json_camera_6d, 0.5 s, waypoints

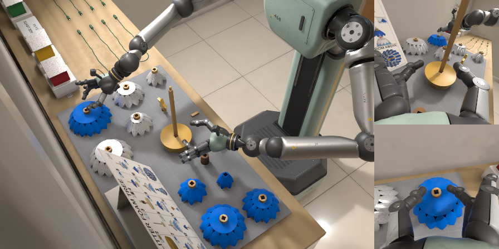R -399 -93 1503, -75 64 19, -45 -70 55, 41, tips 0 -31 145, 23 95 135, 0 29 146, -23 98 133. L 10 34 1353, -92 -17 36, 33 -82 46, 62, tips 0 45 145, 23 -103 129, 0 -35 147, -23 -100 132. Base. Camera 1236, -5 -60 -80
{"right": {"position": [-0.399, -0.093, 1.503], "rotation": [-0.485, -0.324, -0.812, -0.453, -0.701, 0.551], "gripper": 0.041, "thumb": [0.000, -0.031, 0.145], "index": [0.023, 0.095, 0.135], "middle": [0.000, 0.029, 0.146], "ring": [-0.023, 0.098, 0.133]}, "left": {"position": [0.010, 0.034, 1.353], "rotation": [-0.218, -0.541, -0.812, 0.332, -0.824, 0.459], "gripper": 0.062, "thumb": [0.000, 0.045, 0.145], "index": [0.023, -0.103, 0.129], "middle": [0.000, -0.035, 0.147], "ring": [-0.023, -0.100, 0.132]}, "base": [0.000, 0.000, 0.000]}

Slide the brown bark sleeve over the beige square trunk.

{"right": {"position": [-0.400, -0.092, 1.503], "rotation": [-0.486, -0.325, -0.811, -0.453, -0.700, 0.552], "gripper": 0.042, "thumb": [0.000, -0.030, 0.144], "index": [0.023, 0.099, 0.132], "middle": [0.000, 0.029, 0.147], "ring": [-0.023, 0.103, 0.129]}, "left": {"position": [0.027, 0.046, 1.359], "rotation": [-0.289, -0.464, -0.837, -0.023, -0.871, 0.491], "gripper": 0.047, "thumb": [0.000, 0.036, 0.145], "index": [0.023, -0.103, 0.128], "middle": [0.000, -0.030, 0.147], "ring": [-0.023, -0.102, 0.130]}, "base": [0.000, 0.000, 0.000]}
